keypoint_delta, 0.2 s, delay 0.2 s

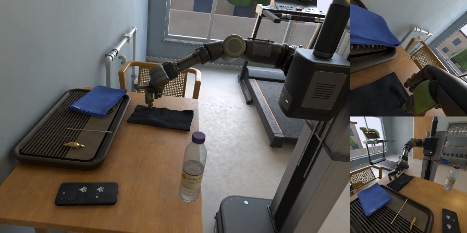R -63 581 1045, -1 100 2, -21 -2 98, 27, tips 16 29 113, 25 71 114, 7 72 115, -12 46 63, -26 44 58. Camera 621, 5 52 85, 100 -9 0

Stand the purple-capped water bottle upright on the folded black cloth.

R522459480508500501491500496t500500500i500501500m500500500r500500501l500500500
